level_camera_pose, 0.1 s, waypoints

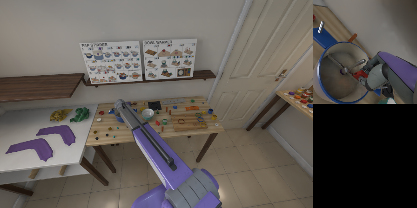R -271 819 771, 16 99 4, -12 -2 99, 9, tips 16 35 121, 24 59 122, 7 59 122, -8 28 64, -17 31 56. Base. Camera 892, 0 69 73, 100 0 0
R432705443516599504488498599009t500500500i500500500m500500500r500500500l500500500 B500500500

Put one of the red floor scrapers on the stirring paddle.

R432706443516599504488498599000t501511496i499495499m500495498r500500499l500500501 B500501500
